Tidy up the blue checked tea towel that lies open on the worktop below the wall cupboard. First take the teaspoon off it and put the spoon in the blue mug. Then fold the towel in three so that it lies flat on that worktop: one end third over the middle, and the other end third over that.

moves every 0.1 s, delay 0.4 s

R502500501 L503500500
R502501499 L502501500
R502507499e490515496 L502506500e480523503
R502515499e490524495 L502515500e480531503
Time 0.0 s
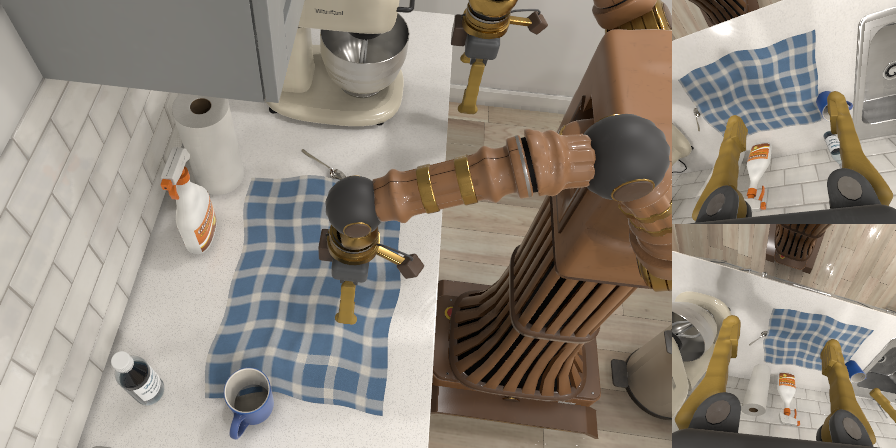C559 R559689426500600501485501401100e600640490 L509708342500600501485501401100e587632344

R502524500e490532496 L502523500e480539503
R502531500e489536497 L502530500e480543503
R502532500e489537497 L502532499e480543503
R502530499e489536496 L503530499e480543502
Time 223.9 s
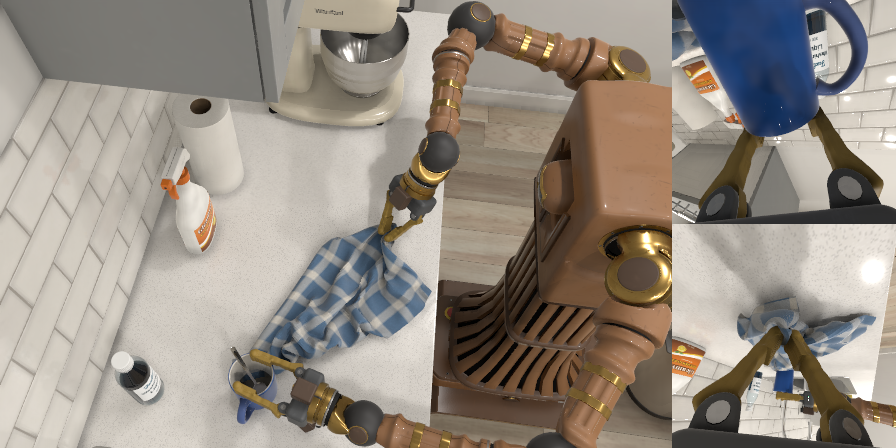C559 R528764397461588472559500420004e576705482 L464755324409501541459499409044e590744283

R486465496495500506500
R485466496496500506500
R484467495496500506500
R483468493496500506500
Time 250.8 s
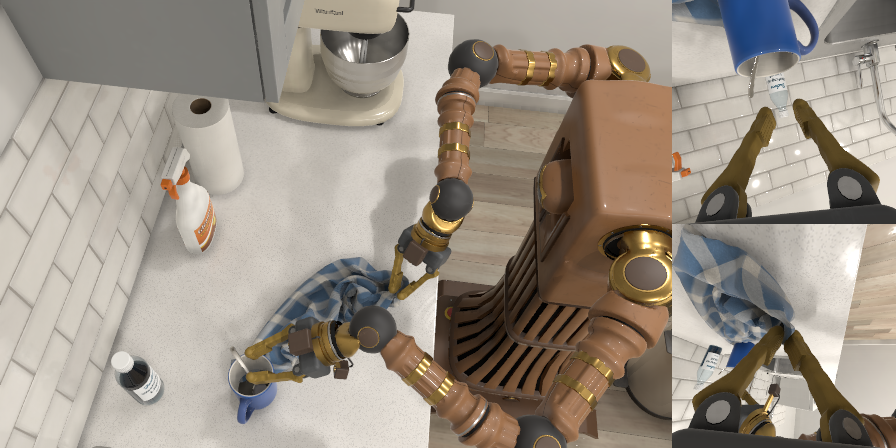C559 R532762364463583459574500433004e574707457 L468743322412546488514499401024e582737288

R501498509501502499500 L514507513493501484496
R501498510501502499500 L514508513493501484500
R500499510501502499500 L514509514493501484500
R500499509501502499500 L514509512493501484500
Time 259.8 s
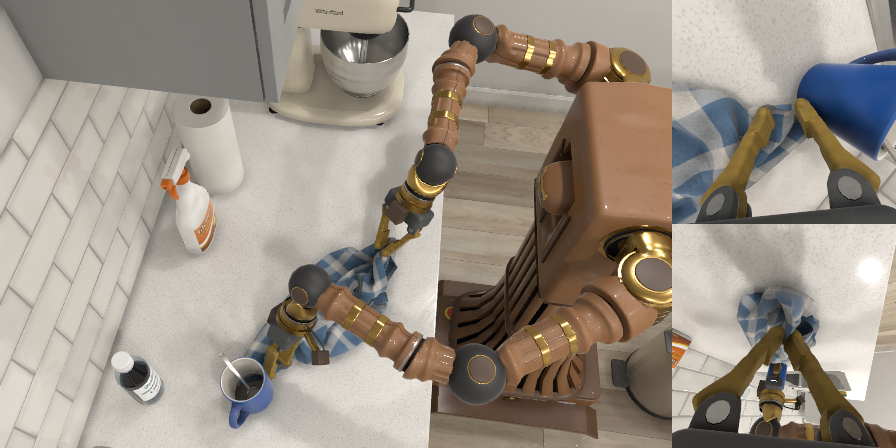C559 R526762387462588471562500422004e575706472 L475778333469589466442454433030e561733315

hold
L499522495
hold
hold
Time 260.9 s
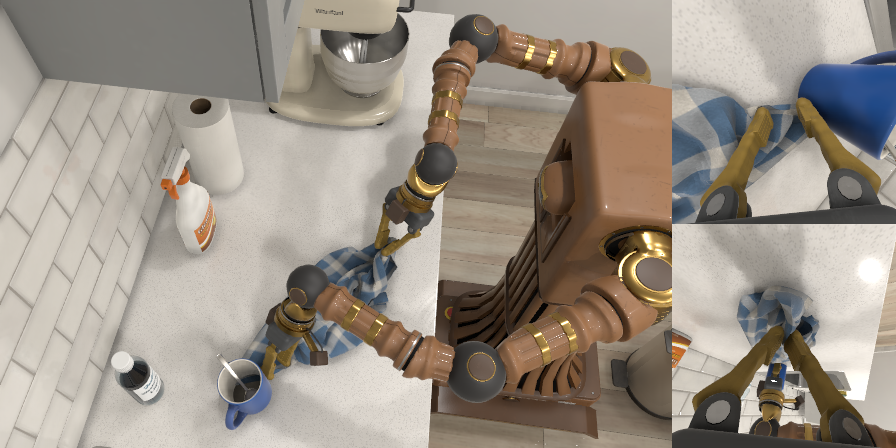C559 R526762387462588471562500422004e575706472 L474778332469589466442454433032e561733315

hold
hold
hold
hold
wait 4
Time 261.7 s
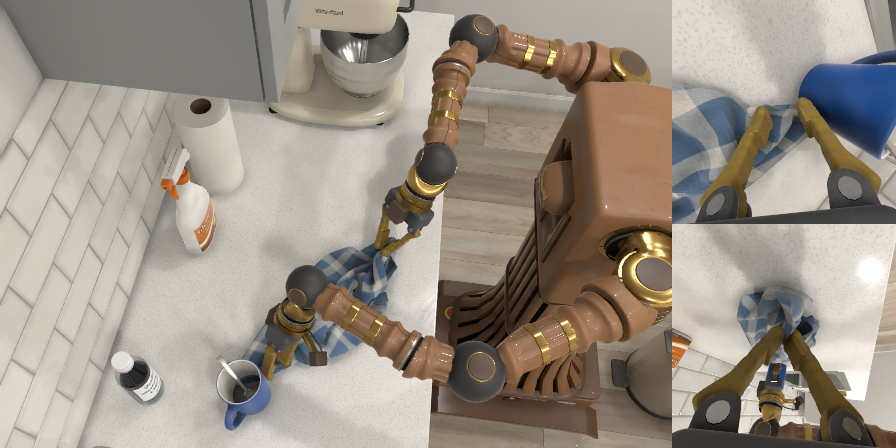C559 R526762387462588471562500422004e575706472 L474778332469589466441455433033e561732315

hold
L501521497500500499495
L501519498500500499485
L503514499
L504509500500500501494
L506506502
L506499502
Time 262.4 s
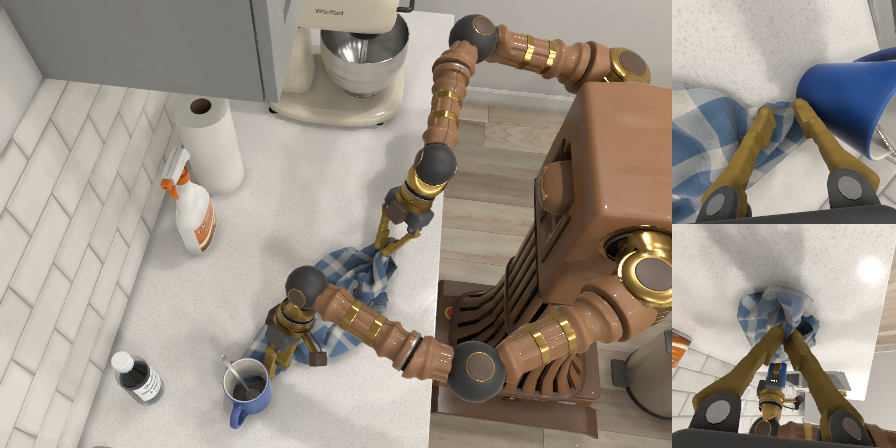C559 R526762387462588471562500422004e575706472 L474779333470589467441455433018e561733316

L507495503500500500500e493504516
L507491503
L507486504
L507484505500500500503
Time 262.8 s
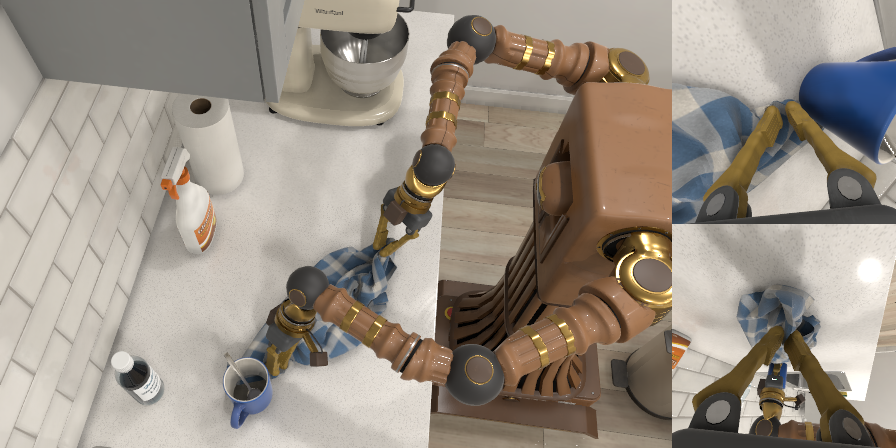C559 R525763387463588471562500422004e575706472 L475779333470589467441455433007e561733315

L505487505500499501503
L504491503500497501503
L503494503501495502496
L502494503502493502500
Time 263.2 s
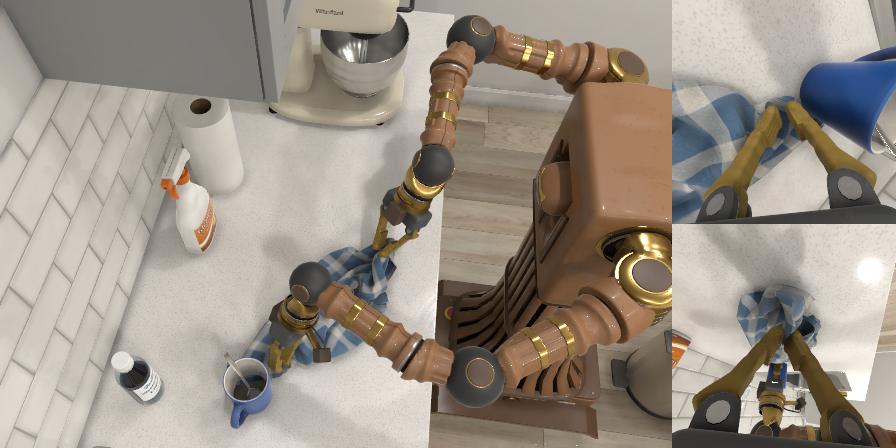C559 R525762387463588471562500422004e575705472 L476777334470589467441455433008e562733314

L502494504503490503500
L502493504503489504500
L501493504503488504500
L501493503503488504500
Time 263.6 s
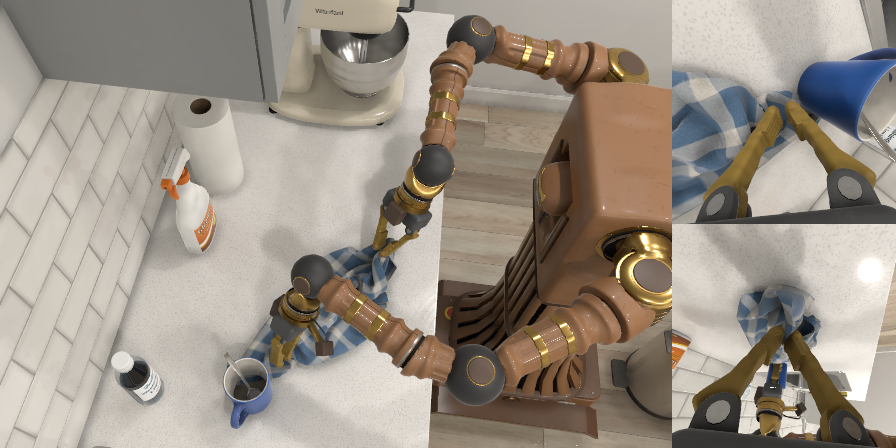C559 R525763387463588471562500422003e575705472 L477774335470589466444454431004e561731314

L500494503503487504500
L500494502502487504500
Re497509497 L499495502502487504500e489503529
L499496502501487505500
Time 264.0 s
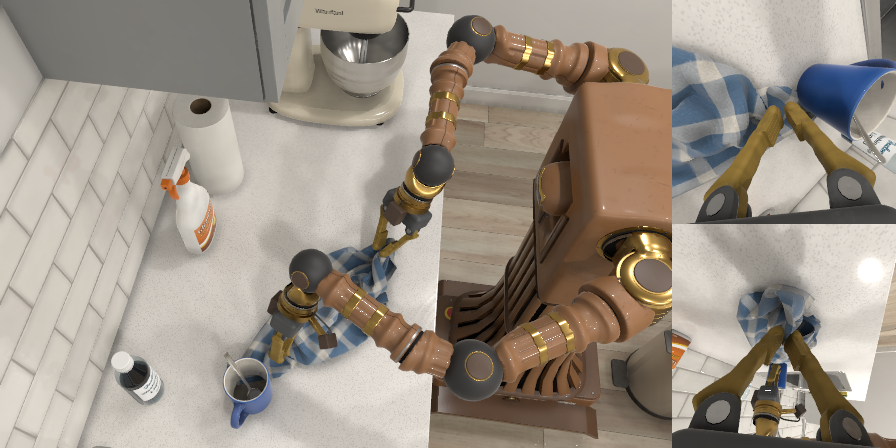C559 R525763387463588471562500422003e575705472 L476772336471589465455455423004e561730316

L498498502501487505500
L497499502501487505500
L496499501501488504500
L496500501501488504500
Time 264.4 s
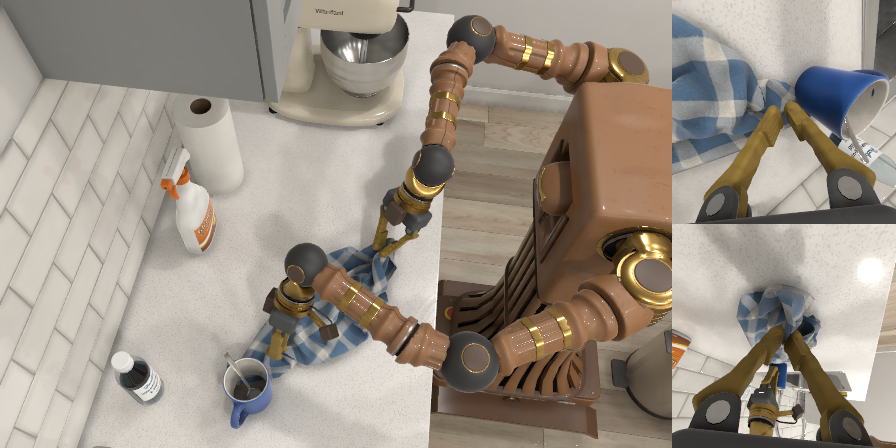C559 R525763387463588471562500422003e575705472 L475770337472589463469455416004e559729319

L496500501502488504500
L496501500502487505500
L497500501501488504500
L498500501501490504500
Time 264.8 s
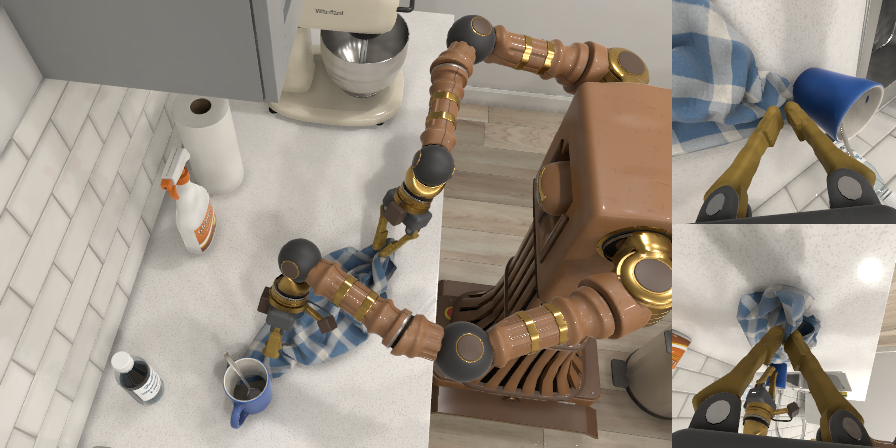C559 R525763387463588471562500422003e575705472 L473770338473588460484455412004e558730323

L500500502501493503500
L502500501501495503500
hold
L504500501500499501500
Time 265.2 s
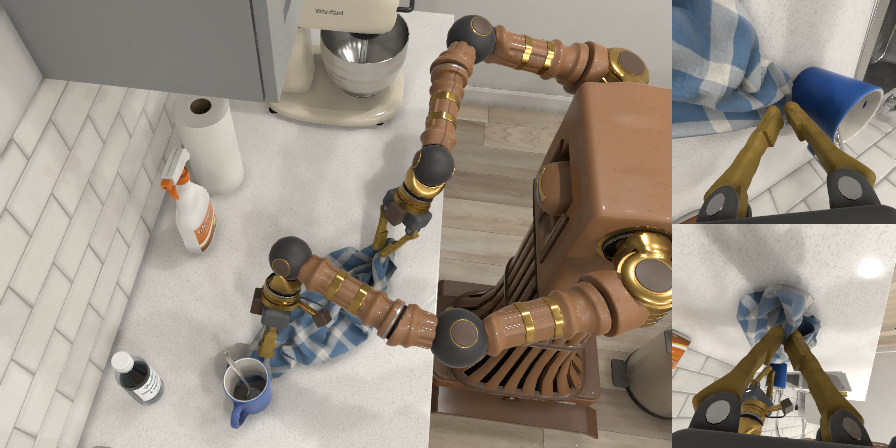C559 R525763387463588471562500422003e575705472 L470770338475587458498456410004e556729329

hold
L505499503
hold
hold
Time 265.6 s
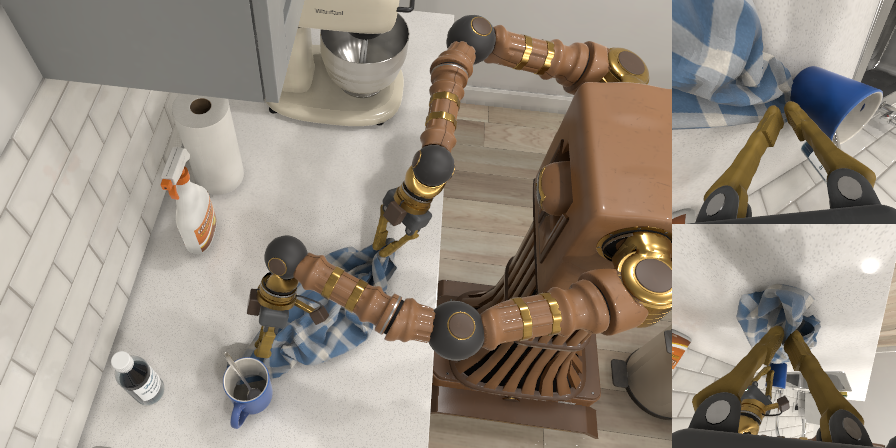C559 R525763387463588471562500422003e575705472 L469770338476587457505457410004e556728332

L503501504500502501500
L499504503500503502500
L496507502501504504500
L495510500501504505500
L497512497
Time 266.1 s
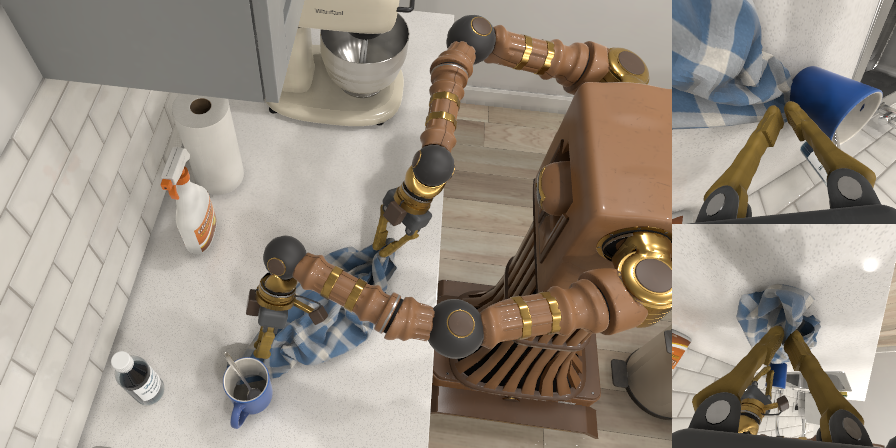C559 R525763387463588471562500422003e575705472 L469770337476587456506456410004e555728332

L499513496
L503512496
L505511497500502501500
R502499500 L507509497
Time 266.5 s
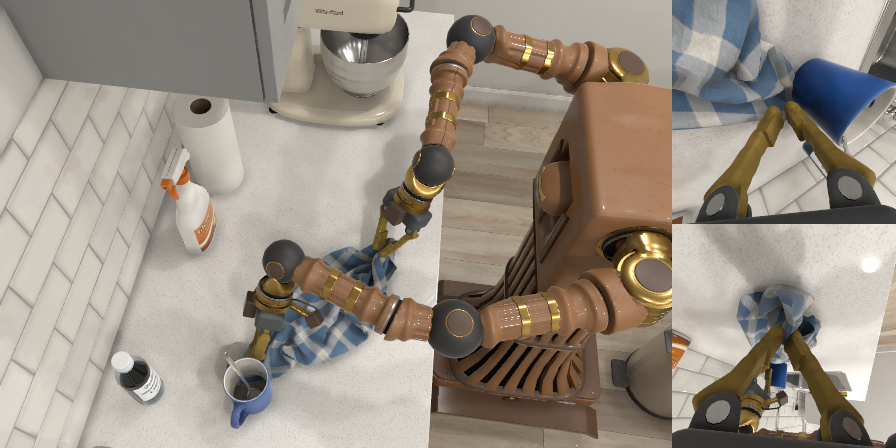C559 R525763387463588471562500422003e575705472 L466773337471586457505457410004e555729333

L507507500
L507506502
L506505503
L506505503
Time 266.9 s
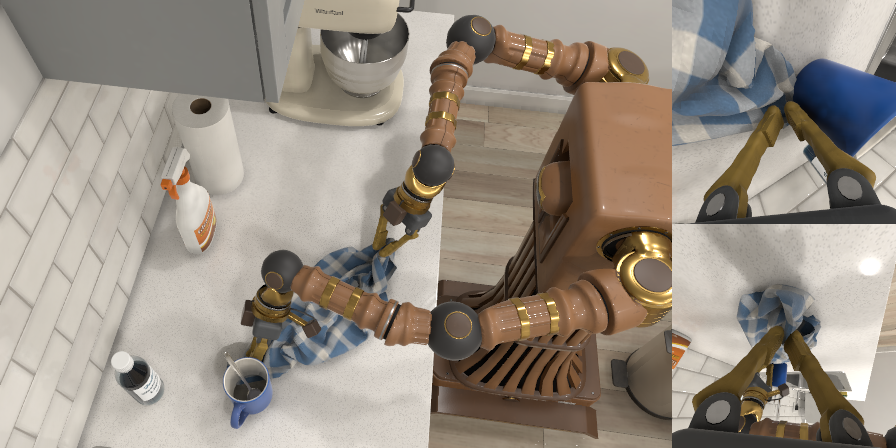C559 R525763387463588471562500422003e575705472 L464777335470585457505457410004e555731332

L507507503
hold
hold
L506507502
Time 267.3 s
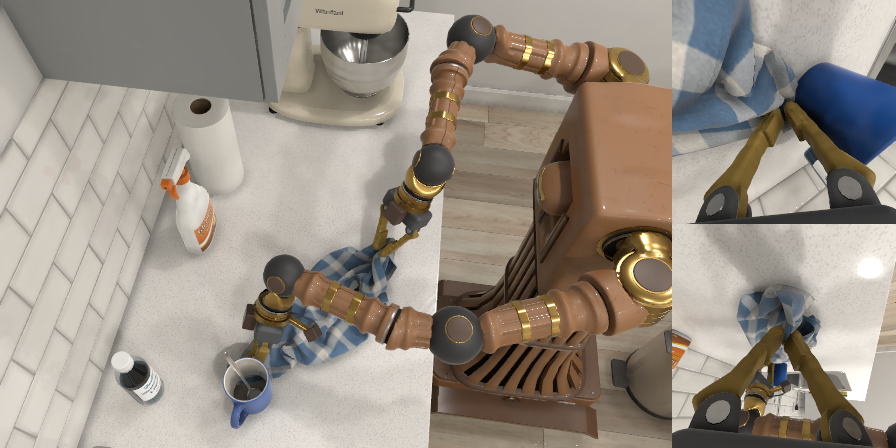C559 R525762387463588471562500422003e575705472 L464779334470585457505457410004e556732331

hold
hold
hold
L507509502500501500506
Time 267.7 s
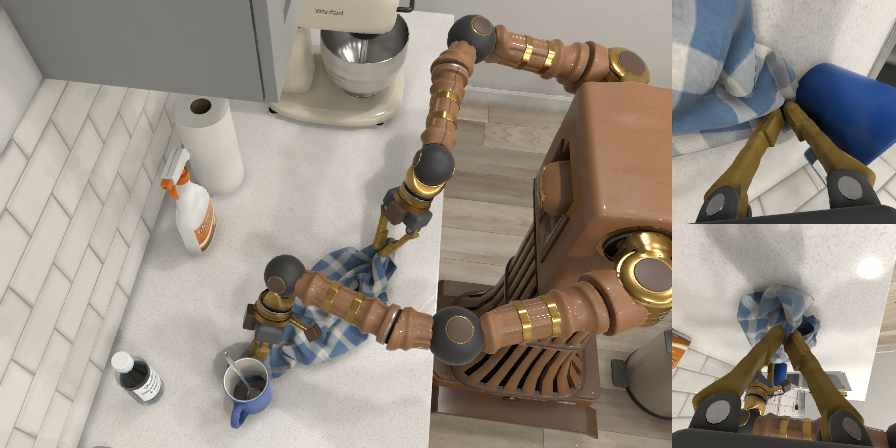C559 R525762387463588471562500422003e575705472 L465779334469585458505457410003e556732331

L507511501500501500513e496511523
L507513501
L506517503501502498513
L506517502
L506518502500503498518
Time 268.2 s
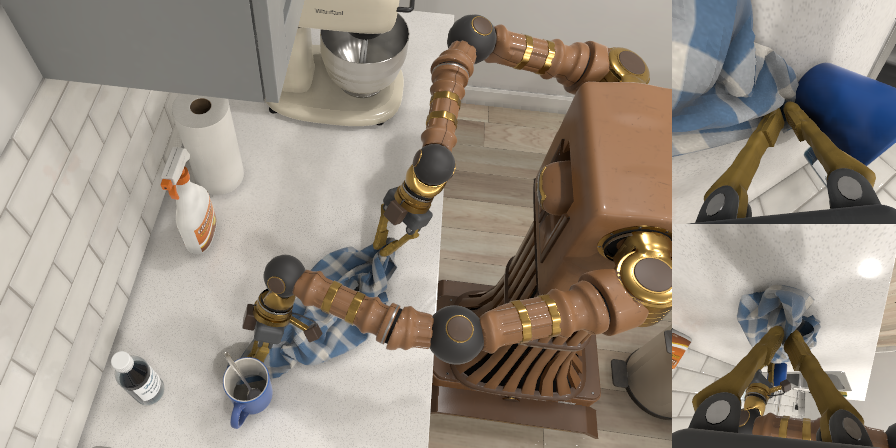C559 R526762387463588471562500422003e575705472 L465779334469585457505457410005e556732331

L506519502
L505520502500503498516
L505520501
L505520501
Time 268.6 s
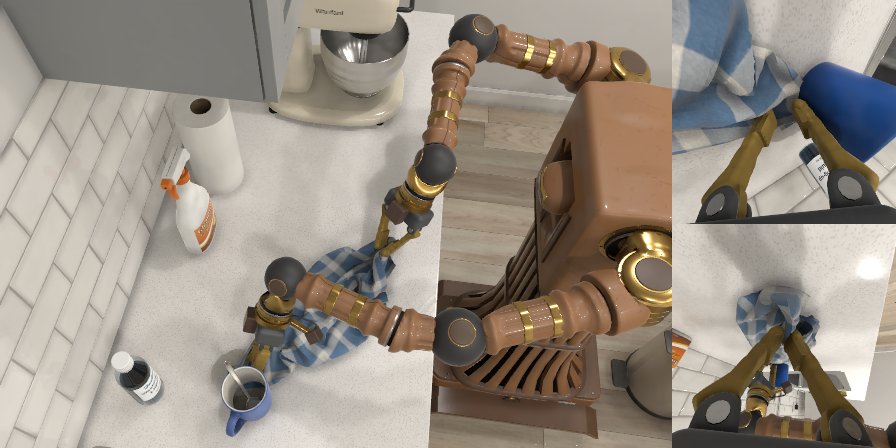C559 R526762387462588471562500422003e575705472 L465778332469585457507457410022e556733330

L505520501
L505520500
L505520500
L505520499
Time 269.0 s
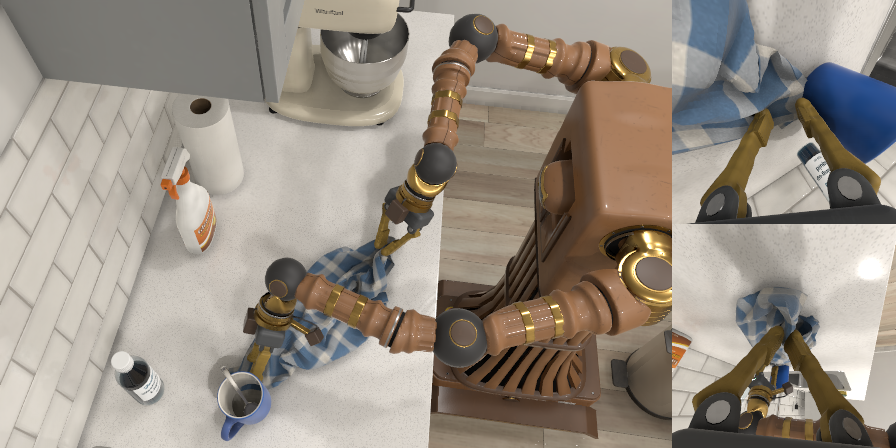C559 R526762387462588471562500422003e575705472 L465777332469585457507456410031e556733329

hold
hold
L505520502
hold
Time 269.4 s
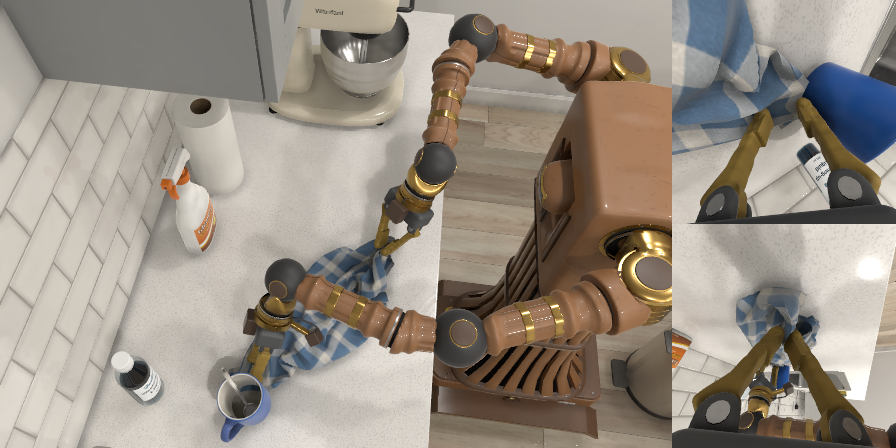C559 R526762387462588471562500422003e575705472 L465777331469585457507456410031e556733329

hold
hold
hold
hold
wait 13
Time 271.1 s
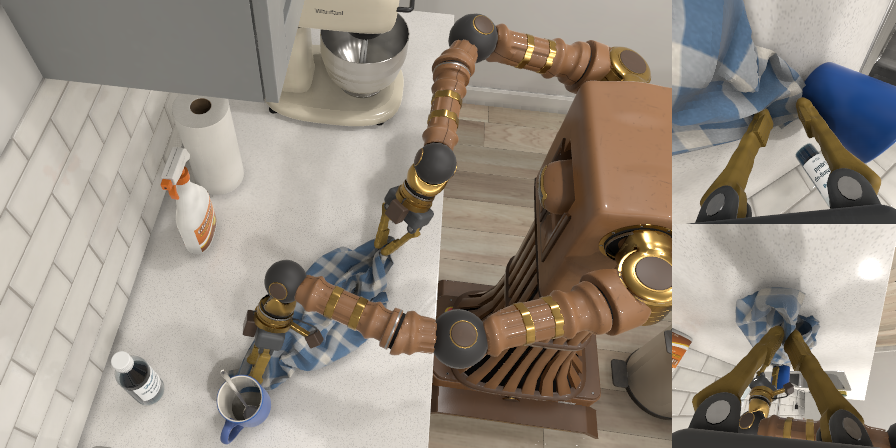C559 R526762387462588471562500422003e575705472 L465777330469585457507456410032e556733329

hold
hold
hold
hold
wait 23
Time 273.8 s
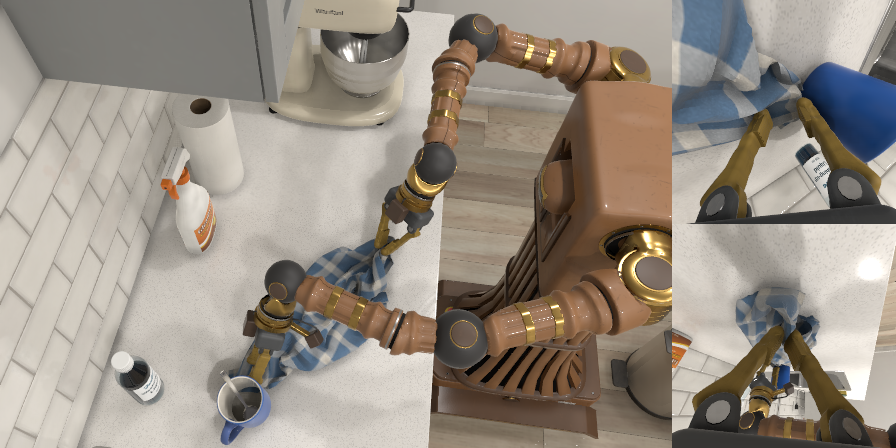C559 R526762387462588471562500422003e575705472 L465777330469584456507456410033e556733329

hold
hold
hold
hold
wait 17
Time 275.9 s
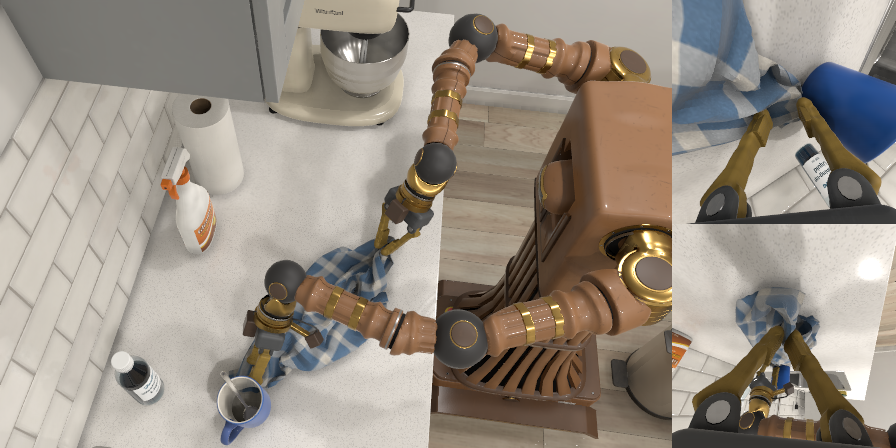C559 R526762387462588471562500422003e575705472 L465777330469584456507456410033e556733329

hold
hold
hold
hold
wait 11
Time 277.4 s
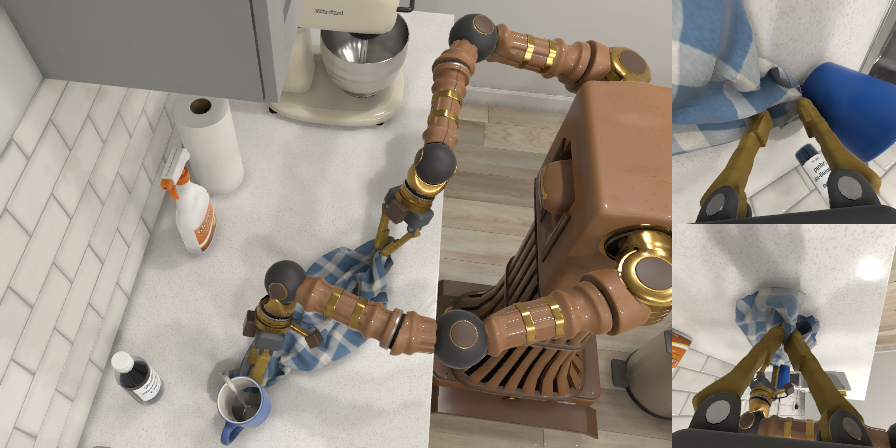C559 R526762387462588471562500422003e575705472 L465777330469585457507456410033e556733329

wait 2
L505520503501503498500
hold
R498502497 L505520503501503498513
R497502495
R496502493
R495503492 L505520503
R495503491 L505519502
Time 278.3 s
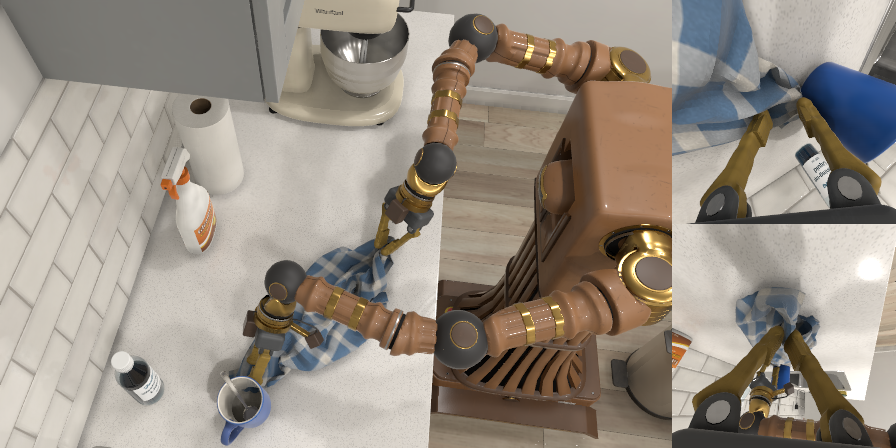C559 R526762387462588471562500422003e575705472 L465777330469584457507456410033e556733328

R495503491
R495503491 L505518502
R496502491
R496503491
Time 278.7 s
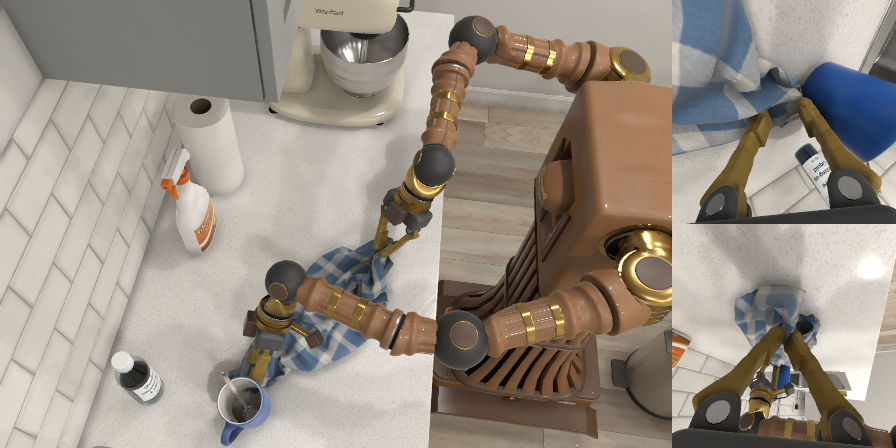C559 R525762386462588471562500422003e575706471 L465777330469584456507456410034e556733328

R496503491 L505518502
R496503491
R495503491 L505517501
R496503492
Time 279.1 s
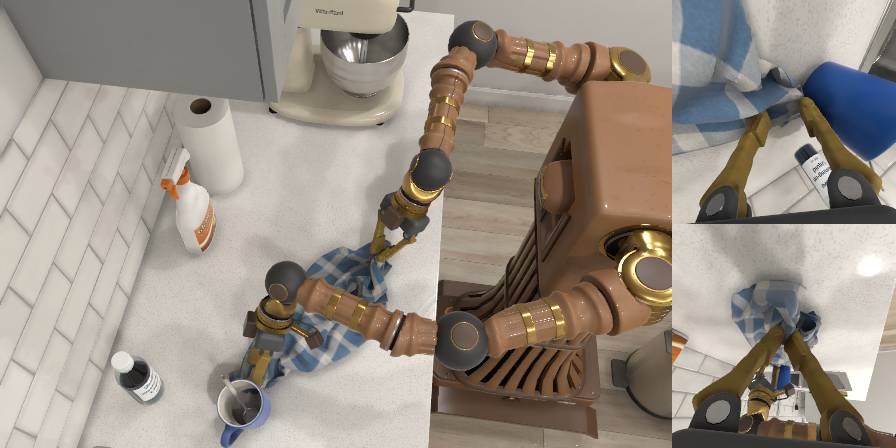C559 R524763384463588471562500422003e574706468 L465777330469584457507456410037e557733328

R497502494
hold
hold
hold
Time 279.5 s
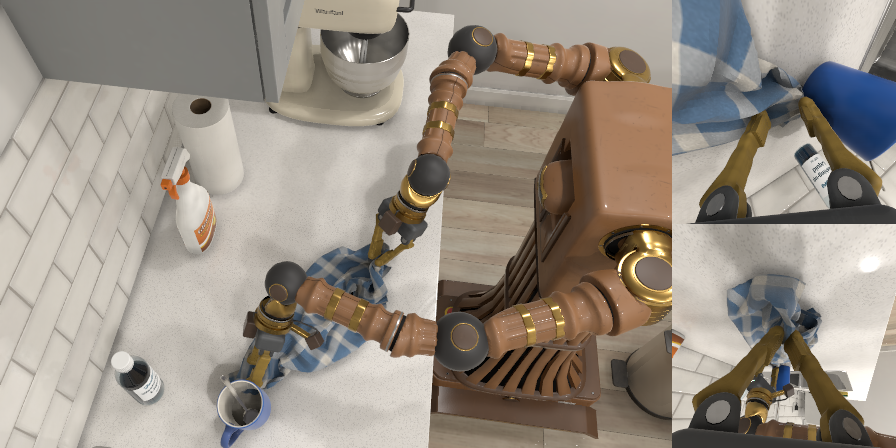C559 R523763382463588471562500422003e574707466 L465777330469585457507457410038e557733328

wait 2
R498502497
R497503496
hold
R498502497
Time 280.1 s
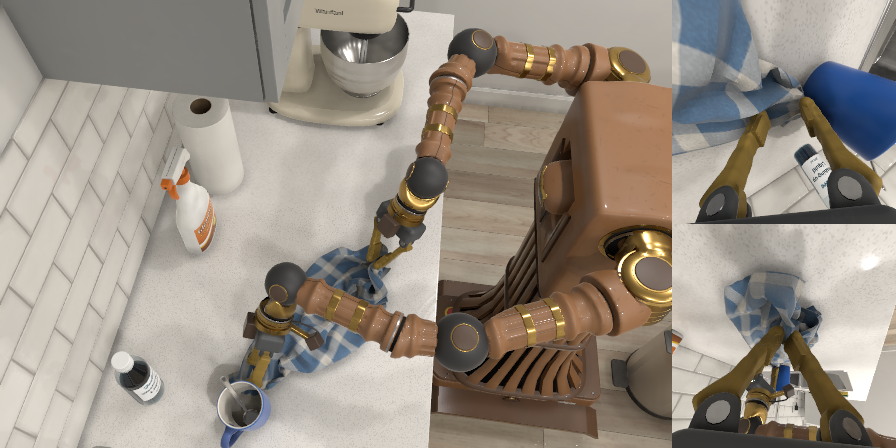C559 R522764381463588471562500422003e574708465 L465777329469585457506457410039e557733327

hold
hold
hold
hold
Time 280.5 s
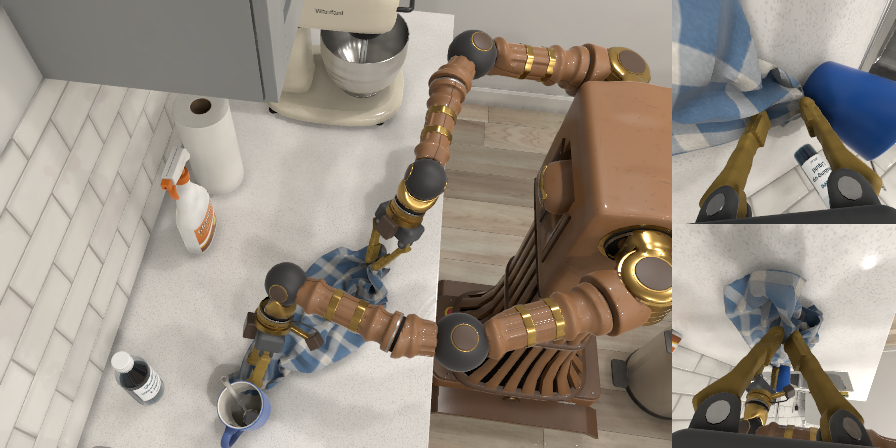C559 R521764380463588471562500422003e574708464 L465777329469585457507457410039e557733327

hold
hold
hold
hold
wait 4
